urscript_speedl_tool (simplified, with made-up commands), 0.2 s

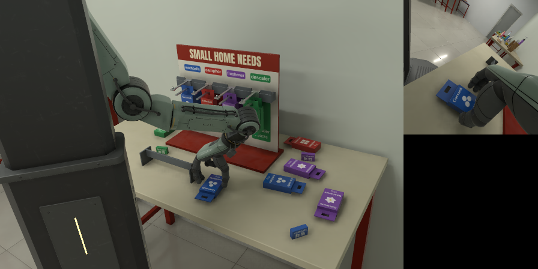R -30 725 1023, 0 100 0, -89 0 45, 69, tips 19 12 149, 31 100 150, 8 100 150, -13 49 79. Base. Camera 1522, -4 47 88, 100 9 0

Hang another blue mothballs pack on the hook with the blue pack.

speedl(in_tool([0.000, 0.000, 0.025, 0.00, 0.00, 0.00]), a=5)
rq_move(102)
set_thumb([0.000, 0.000, 0.000])
set_index([0.000, 0.000, 0.000])
set_middle([0.000, 0.000, 0.000])
set_ring([0.000, 0.000, 0.000])
set_base([0.000, 0.000, 0.00])
